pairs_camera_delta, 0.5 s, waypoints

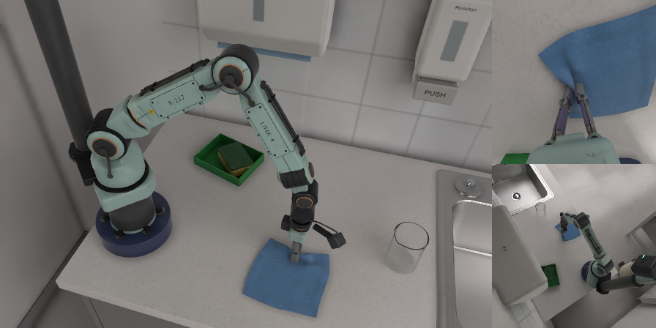R 111 197 973, 0 71 70, -38 65 -66, 6. Camera 839, 1 -72 -70

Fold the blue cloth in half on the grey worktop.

position x=-2 y=+0 z=-7 rotation rx=+0.6 ry=+0.0 rz=+0.0 grip=+1
